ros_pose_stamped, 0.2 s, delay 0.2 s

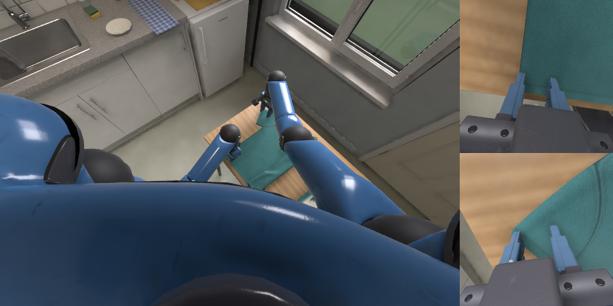R 652 -67 861, 0 -1 -100, -65 -76 0, 40. L 363 70 860, 0 0 -100, -64 -77 0, 33. Base. Camera 85 11 1620, 36 8 -93, 21 -98 0
right_pose: {position: {x: 0.6524, y: -0.0668, z: 0.8613}, orientation: {x: 0.939, y: -0.345, z: 0.002, w: 0.003}}
right_gripper: {position: 0.0405}
left_pose: {position: {x: 0.3627, y: 0.0701, z: 0.8598}, orientation: {x: -0.940, y: 0.342, z: 0.001, w: 0.000}}
left_gripper: {position: 0.0330}
base: {forward: 0.0000, left: 0.0000, turn_left: 0.000}

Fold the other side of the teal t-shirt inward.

right_pose: {position: {x: 0.6528, y: -0.0675, z: 0.8522}, orientation: {x: 0.939, y: -0.345, z: 0.000, w: 0.000}}
left_pose: {position: {x: 0.3629, y: 0.0707, z: 0.8516}, orientation: {x: -0.940, y: 0.342, z: 0.001, w: 0.000}}
base: {forward: 0.0001, left: 0.0001, turn_left: 0.000}
